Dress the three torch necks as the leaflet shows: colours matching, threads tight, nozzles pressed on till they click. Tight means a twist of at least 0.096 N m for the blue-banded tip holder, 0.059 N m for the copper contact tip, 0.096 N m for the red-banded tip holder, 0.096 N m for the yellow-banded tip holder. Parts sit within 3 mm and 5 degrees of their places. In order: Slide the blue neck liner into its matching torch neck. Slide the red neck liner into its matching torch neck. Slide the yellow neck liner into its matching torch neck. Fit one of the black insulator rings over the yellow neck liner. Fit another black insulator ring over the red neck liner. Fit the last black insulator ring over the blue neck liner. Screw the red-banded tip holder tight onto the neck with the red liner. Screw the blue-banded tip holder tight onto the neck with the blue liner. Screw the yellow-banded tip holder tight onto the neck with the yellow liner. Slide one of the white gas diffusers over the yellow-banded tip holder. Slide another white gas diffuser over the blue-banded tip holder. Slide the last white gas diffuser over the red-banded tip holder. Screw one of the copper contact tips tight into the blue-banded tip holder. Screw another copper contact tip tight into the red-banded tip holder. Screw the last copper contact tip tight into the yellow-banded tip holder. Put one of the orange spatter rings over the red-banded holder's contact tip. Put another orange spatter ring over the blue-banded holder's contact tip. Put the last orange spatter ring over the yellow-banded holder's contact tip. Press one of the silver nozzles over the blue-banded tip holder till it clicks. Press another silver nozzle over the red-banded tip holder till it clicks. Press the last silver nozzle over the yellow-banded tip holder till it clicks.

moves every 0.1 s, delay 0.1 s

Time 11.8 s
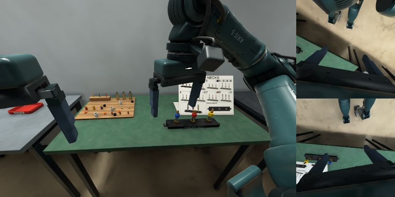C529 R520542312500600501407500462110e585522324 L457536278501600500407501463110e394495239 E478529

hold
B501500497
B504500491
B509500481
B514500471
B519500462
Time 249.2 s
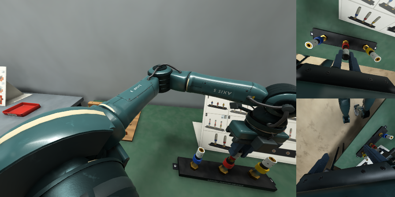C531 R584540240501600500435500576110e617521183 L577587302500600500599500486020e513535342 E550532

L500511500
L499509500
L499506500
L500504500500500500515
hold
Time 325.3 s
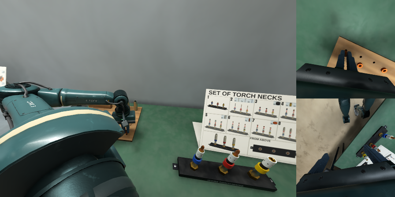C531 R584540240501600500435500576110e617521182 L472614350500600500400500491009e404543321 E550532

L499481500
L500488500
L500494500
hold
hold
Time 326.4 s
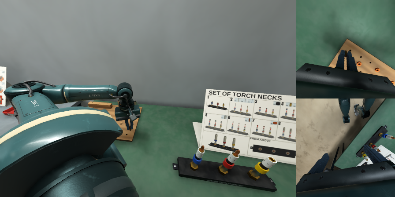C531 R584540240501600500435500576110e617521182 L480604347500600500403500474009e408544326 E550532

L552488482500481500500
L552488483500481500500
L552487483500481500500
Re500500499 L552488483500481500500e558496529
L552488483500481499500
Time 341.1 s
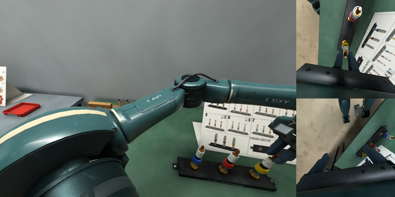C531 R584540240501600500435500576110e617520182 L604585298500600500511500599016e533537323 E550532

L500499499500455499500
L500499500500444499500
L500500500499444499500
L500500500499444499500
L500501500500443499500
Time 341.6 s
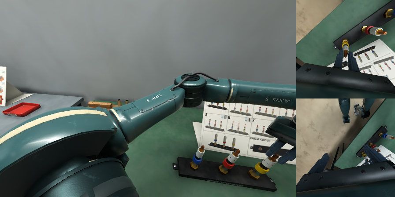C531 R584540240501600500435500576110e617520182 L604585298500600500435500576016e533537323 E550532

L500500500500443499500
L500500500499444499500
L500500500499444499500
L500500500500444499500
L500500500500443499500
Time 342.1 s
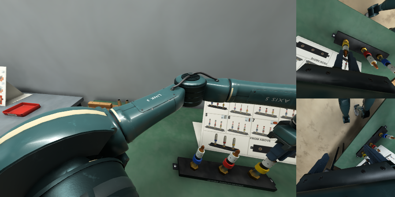C531 R584540240501600500435500576110e617520182 L604585298500600500401500484016e533536323 E550532

L500500500500443499500
L500500500499443499500
L500500500499444499500
L500500500500444499500
L500500500500444499500
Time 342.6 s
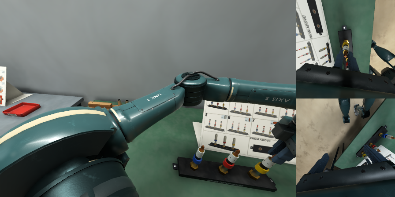C531 R584540240501600500435500576110e617520182 L604585298500600500472500404016e532535323 E550532

L500500499500444499500
L500500500500444499500
L500500500499443499500
L500500500499443499500
L500500500500443500500
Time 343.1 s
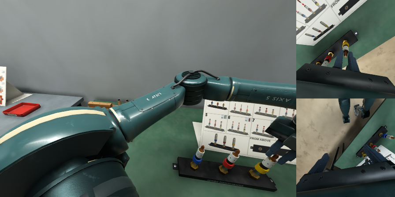C531 R584540240501600500435500576110e617520182 L604585298500600500567500426016e532534323 E550532

L500500500500444500500
L500500500500444499500
L500500501500443499500
L500500500499444499500
L500500500499444499500
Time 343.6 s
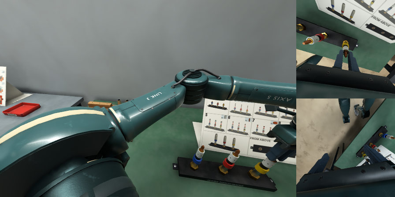C531 R584540240501600500435500576110e617520182 L604585298500600500600500509016e532533323 E550532

L500500500500444499500
L500500500500447499500
L500500499500466500500
L499500500500487500500
hold
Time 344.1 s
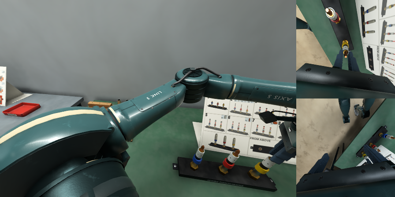C531 R584540240501600500435500576110e617520182 L604585298500600500563500578016e532532323 E550532

L500500501500500500484
hold
hold
hold
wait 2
L500500499500523500500
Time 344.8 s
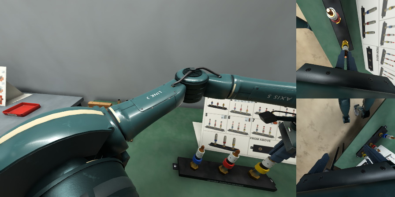C531 R584540240501600500435500576110e617520182 L604585298500600500562500578009e532532323 E550532

L500500499500545501500
L500500499500555501500
L500500499500556501500
L500500499500557501500
L500500499501558501500
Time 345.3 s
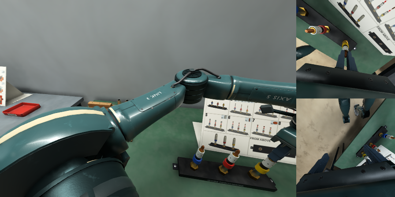C531 R584540240501600500435500576110e617520182 L604585298500600500598500519009e532533323 E550532

L499500499501557501500
L499500499500557501500
L499500499500557501500
L499500499500556501500
L499500499501556501500
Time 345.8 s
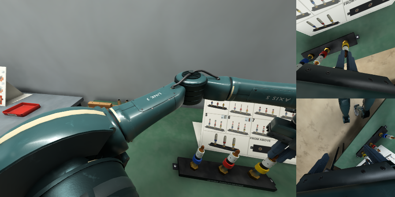C531 R584540240501600500435500576110e617520182 L604585298500600500566499425009e532535323 E550532

L498500499501556502500
L498500500501557502500
L498500500501557502500
L498500500501557501500
L498500500501557501500
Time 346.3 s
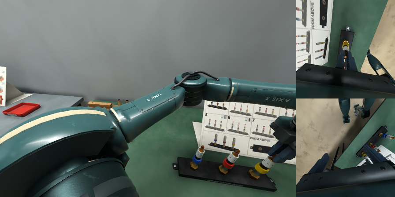C531 R584540240501600500435500576110e617520182 L604585298501600500471500404009e532535323 E550532

L499500500501557502500
L499500501501556502500
L499500501501556501500
L499500501501556501500
L499500501501556501500
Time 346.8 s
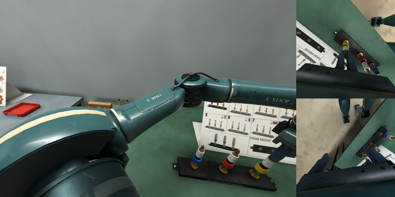C531 R584540240501600500435500576110e617520182 L604585298500600499403500475009e533536323 E550532

L500500501501557501500
L500500501501557501500
L500500501501557501500
L500500501501557500500
L500500501501557500500
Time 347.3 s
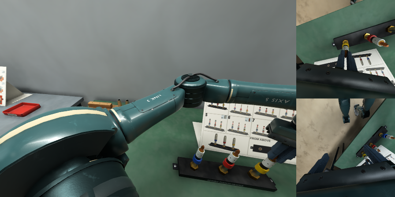C531 R584540240501600500435500576110e617520182 L604585298500600499428500569009e533537323 E550532

L500500500501556501500
L501500500501552501515
L501500500501534501508
L500500500501513500500
hold
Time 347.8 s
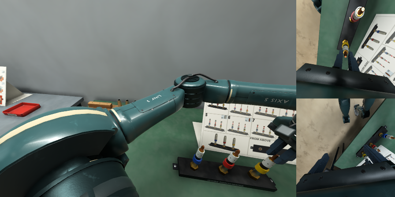C531 R584540240501600500435500576110e617520182 L604585298500600500509500600018e533537323 E550532

L500500500500500500500
hold
hold
hold
L499500500500477500500
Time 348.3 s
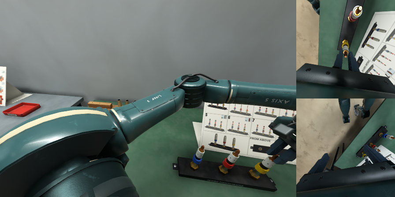C531 R584540240501600500435500576110e617520182 L604585298500600500511500599017e533537323 E550532

L500500500500455499500
L500500500500445499500
L500500500500444499500
L500500500499444499500
L500500500499444499500
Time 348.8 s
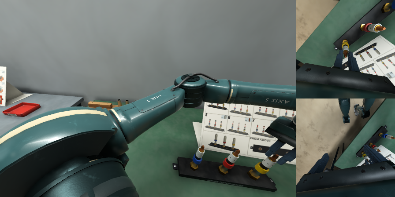C531 R584540240501600500435500576110e617520182 L604585298500600500444500583017e533537323 E550532

L500500500500444499500
L500500500500444499500
L500500500500444499500
L500500500499444499500
L500500500499444499500
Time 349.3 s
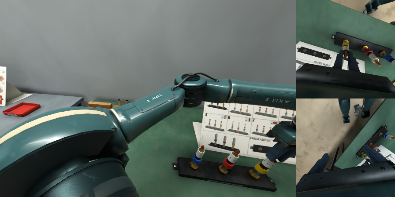C531 R584540240501600500435500576110e617520182 L604585298500600500400500496017e533536323 E550532

L500500500500444499500
L500500500500444499500
L500500500500444499500
L500500500500445499500
L500500500500444499500
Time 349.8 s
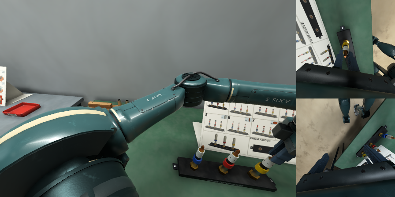C531 R584540240501600500435500576110e617520182 L604585298500600500450500413017e533536323 E550532

L500500500499444499500
L500500500499444499500
L500500500500444499500
L500500500500444499500
L500500500500444499500
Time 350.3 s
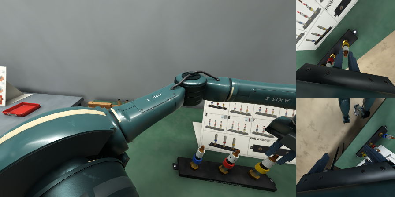C531 R584540240501600500435500576110e617520182 L604585298500600500547500412017e533535323 E550532

L499500500499444499500
L500500500499444499500
L500500500500444500500
L500500500500444500500
L500500500500444499500
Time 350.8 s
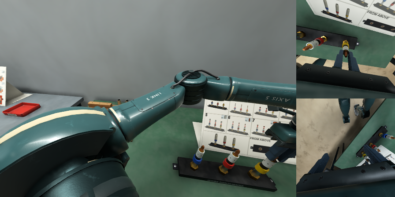C531 R584540240501600500435500576110e617520182 L604585298500600500600500493017e532534323 E550532

L500500501500444499500
L500500500499448499500
L500500500499467499500
L500500500500487500500
hold
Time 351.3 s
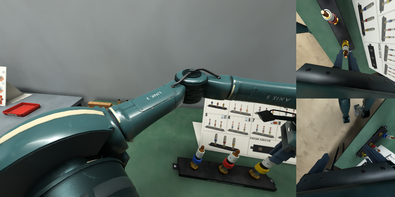C531 R584540240501600500435500576110e617520182 L604585298500600500568500573017e532533323 E550532

L500500500500500500483
L500500500500501500500
hold
hold
hold
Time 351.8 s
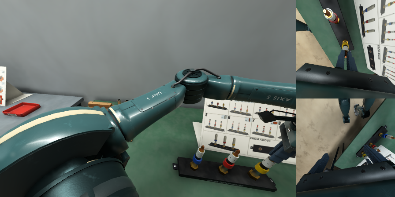C531 R584540240501600500435500576110e617520182 L604585298500600500567500574008e532533323 E550532

hold
L500500499500522500500
L500500499500545501500
L500500499500555501500
L499500499500556501500
L499500499500557500500
